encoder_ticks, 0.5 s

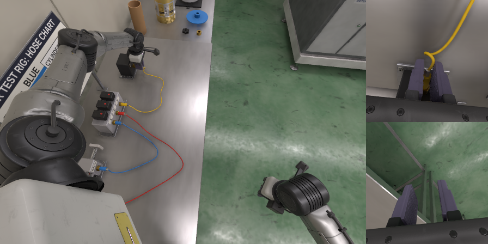R joints 65 28 -85 111 64 -90 56, 440 -63 177, 5 2 -100, 43 -90 0, 34. L joints 42 71 -75 44 -80 59 -71, 358 764 56, -4 4 -100, -64 -77 0, 14. Torso joints 491. Base. Head 58 64. Camera 193 53 769, 23 37 -90, 85 -53 0
2785,2369,1086,3307,2780,1025,2681,34,2526,2857,1197,2548,1137,2723,1242,14,491,0,0,2048,2708,2776

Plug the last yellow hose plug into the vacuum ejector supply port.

2785,2369,1086,3307,2780,1026,2681,34,2524,2859,1197,2548,1138,2723,1240,31,491,0,0,2047,2707,2776
